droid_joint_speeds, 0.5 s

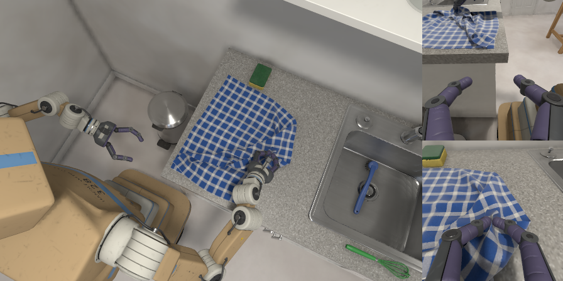R joints -5 31 23 111 -41 -46 142, 469 -490 949, 82 -14 -56, -17 -98 0, 0, tips 0 -10 145, 0 7 145. L joints 26 29 -47 117 -55 -14 135, 271 -27 951, 3 -88 -47, -100 -4 0, 66, tips 0 42 146, 0 -41 147. Torso joints 556. Camera 141 -389 1956, 27 12 -96, 43 -90 1

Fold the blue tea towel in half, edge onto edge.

[0.18, 0.10, 0.01, -0.01, -0.24, -0.01, 0.19, 1.00, 0.000, 0.002, -0.001, 0.000, -0.004, 0.000, 0.00, 0.00, 0.00, 0.00, 0.00, 0.00, 0.00, 0.48, 0.000, 0.000, 0.000, 0.000, 0.000, 0.000, 0.000]
